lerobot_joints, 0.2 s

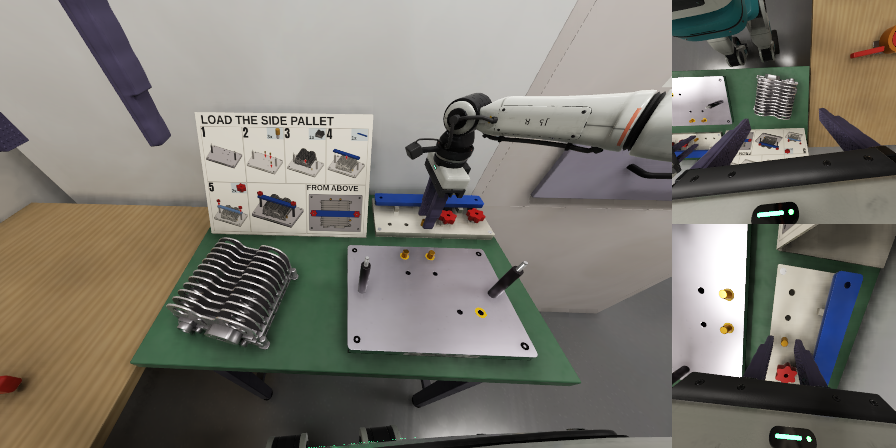R joints 105 38 -117 76 -73 77 -51, 555 -272 50, 0 0 -100, 99 -11 0, 39. L joints 136 43 -94 91 127 -115 56, 380 224 368, 0 0 -100, 0 100 0, 128. Torso joints 330. Base. Head -4 46. Camera 151 -6 460, 69 -5 -72, -7 -100 0
{"right_j1.pos": 105.4, "right_j2.pos": 37.6, "right_j3.pos": -117.2, "right_j4.pos": 75.7, "right_j5.pos": -73.5, "right_j6.pos": 76.6, "right_j7.pos": -50.5, "right_grip.pos": 30, "left_j1.pos": 136.2, "left_j2.pos": 42.7, "left_j3.pos": -93.8, "left_j4.pos": 91.5, "left_j5.pos": 126.9, "left_j6.pos": -115.2, "left_j7.pos": 56.3, "left_grip.pos": 100, "t1.pos": 330.0, "forward.pos": 0.0, "left.pos": 0.0, "turn_left.pos": 0.0, "pan.pos": -4.1, "tilt.pos": 45.8}

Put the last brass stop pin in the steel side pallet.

{"right_j1.pos": 104.3, "right_j2.pos": 37.6, "right_j3.pos": -117.3, "right_j4.pos": 75.5, "right_j5.pos": -74.0, "right_j6.pos": 75.6, "right_j7.pos": -50.6, "right_grip.pos": 0, "left_j1.pos": 136.2, "left_j2.pos": 42.6, "left_j3.pos": -93.8, "left_j4.pos": 91.5, "left_j5.pos": 126.9, "left_j6.pos": -115.2, "left_j7.pos": 56.3, "left_grip.pos": 100, "t1.pos": 330.2, "forward.pos": 0.1, "left.pos": 0.0, "turn_left.pos": 0.0, "pan.pos": -4.0, "tilt.pos": 45.8}
